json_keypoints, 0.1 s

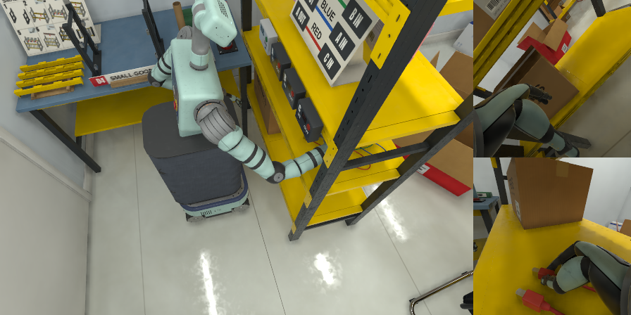R 536 -162 765, -48 46 -75, 69 72 0, 0, tips 12 31 104, 13 50 105, 5 37 56. L 224 246 589, 0 0 -100, -100 0 0, 81, tips 13 10 103, 18 -89 104, 3 -90 105. Base. Camera 61 -816 1829, 8 50 -86, 97 -23 -5
{"right": {"points": [593.4, -217.3, 854.5, 529.0, -169.0, 765.0, 543.1, -154.4, 765.0], "thumb": [12.2, 30.6, 103.8], "index": [13.5, 50.0, 105.2], "middle": [5.3, 36.9, 56.0]}, "left": {"points": [223.7, 246.4, 708.8, 173.6, 246.5, 588.7, 274.2, 246.3, 588.8], "thumb": [12.7, 10.4, 103.3], "index": [17.8, -89.1, 104.3], "middle": [3.4, -89.5, 105.2]}, "base": [0.0, 0.0, 0.000]}

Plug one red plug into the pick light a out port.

{"right": {"points": [592.4, -216.1, 855.7, 528.1, -167.6, 766.2, 542.0, -153.2, 766.2], "thumb": [17.8, 66.1, 81.9], "index": [21.2, 13.7, 81.1], "middle": [5.3, 36.9, 54.4]}, "left": {"points": [223.7, 246.3, 708.8, 173.6, 246.4, 588.8, 274.2, 246.2, 588.9]}, "base": [0.2, 0.1, 0.000]}
